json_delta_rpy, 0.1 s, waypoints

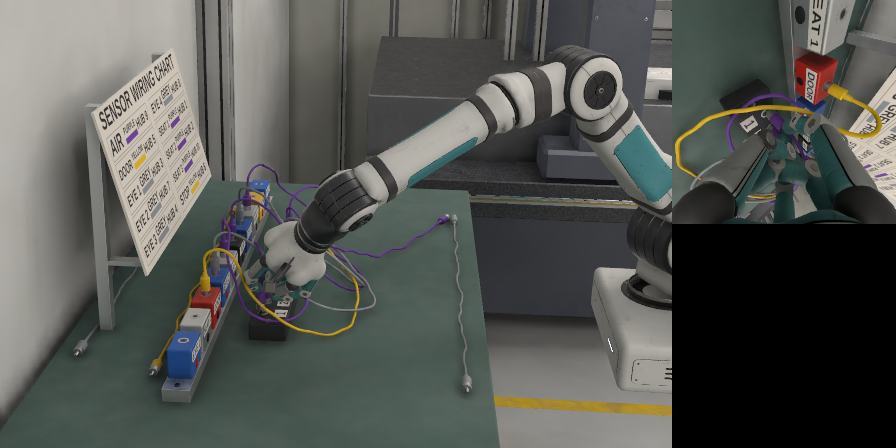R 722 197 80, 54 -41 -74, 19 -79 58, 22, tips 0 23 110, 9 -2 144, -16 -18 82, -5 9 144, -23 -7 146. Base. Camera 475 1664 738, 9 -93 -35, -100 -10 2

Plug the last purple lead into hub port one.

{"arm": {"position": {"x": -1.6, "y": -3.6, "z": 0.7}, "rotation": {"roll": 0.3, "pitch": 0.0, "yaw": -0.2}, "grip": 0.12, "thumb": {"thumb_x": 0.0, "thumb_y": 4.4, "thumb_z": -9.5}, "index": {"index_x": -6.3, "index_y": 3.8, "index_z": -4.2}, "middle": {"middle_x": 3.0, "middle_y": 1.5, "middle_z": 11.5}, "ring": {"ring_x": 6.1, "ring_y": -4.3, "ring_z": -4.3}}}
